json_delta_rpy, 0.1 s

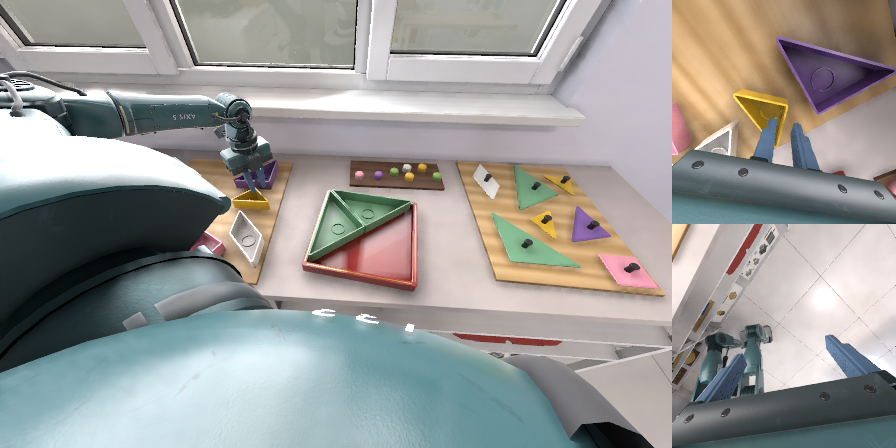R 287 -385 310, 0 0 -100, 0 -100 0, 110. L 348 555 71, 0 0 -100, 99 -16 0, 21. Base. Head 40 50. Camera 88 49 525, 49 41 -77, 64 -77 0

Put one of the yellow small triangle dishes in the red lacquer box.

{"left": {"position": {"x": -0.4, "y": -0.3, "z": -4.0}, "grip": 0.15}}
